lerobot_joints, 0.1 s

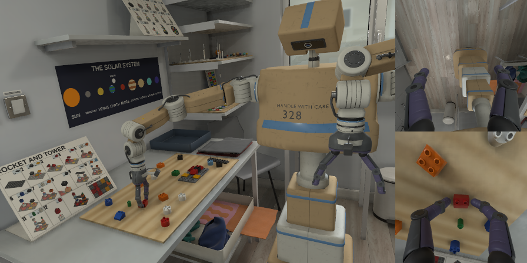R joints 78 59 -96 42 -73 8 54, 369 -613 32, 0 0 -100, 94 35 0, 39, tips 0 -29 146, 0 27 147. L joints 121 10 -109 94 -74 28 -96, 391 120 234, 0 0 -100, 0 -100 0, 126, tips 0 75 146, 0 -74 147. Torso joints 500. Base. Camera 1113 109 591, -83 -48 -27, -47 87 -10
{"right_j1.pos": 78.2, "right_j2.pos": 59.2, "right_j3.pos": -95.7, "right_j4.pos": 42.5, "right_j5.pos": -73.0, "right_j6.pos": 7.7, "right_j7.pos": 54.4, "right_grip.pos": 31, "right_thumb_x.pos": 0.0, "right_thumb_y.pos": -28.7, "right_thumb_z.pos": 146.2, "right_index_x.pos": 0.0, "right_index_y.pos": 27.3, "right_index_z.pos": 146.8, "left_j1.pos": 120.6, "left_j2.pos": 9.6, "left_j3.pos": -109.3, "left_j4.pos": 94.5, "left_j5.pos": -73.7, "left_j6.pos": 27.7, "left_j7.pos": -96.1, "left_grip.pos": 100, "left_thumb_x.pos": 0.0, "left_thumb_y.pos": 74.6, "left_thumb_z.pos": 146.0, "left_index_x.pos": 0.0, "left_index_y.pos": -74.1, "left_index_z.pos": 146.5, "t1.pos": 500.2, "forward.pos": 0.0, "left.pos": 0.0, "turn_left.pos": 0.0}

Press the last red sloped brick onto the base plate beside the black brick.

{"right_j1.pos": 78.1, "right_j2.pos": 59.1, "right_j3.pos": -95.8, "right_j4.pos": 42.0, "right_j5.pos": -72.9, "right_j6.pos": 7.8, "right_j7.pos": 54.2, "right_grip.pos": 29, "right_thumb_x.pos": 0.0, "right_thumb_y.pos": -25.7, "right_thumb_z.pos": 146.2, "right_index_x.pos": 0.0, "right_index_y.pos": 24.2, "right_index_z.pos": 146.8, "left_j1.pos": 120.6, "left_j2.pos": 9.6, "left_j3.pos": -109.3, "left_j4.pos": 94.4, "left_j5.pos": -73.7, "left_j6.pos": 27.7, "left_j7.pos": -96.1, "left_grip.pos": 100, "left_thumb_x.pos": 0.0, "left_thumb_y.pos": 74.6, "left_thumb_z.pos": 146.0, "left_index_x.pos": 0.0, "left_index_y.pos": -74.1, "left_index_z.pos": 146.5, "t1.pos": 500.2, "forward.pos": 0.0, "left.pos": 0.0, "turn_left.pos": 0.0}
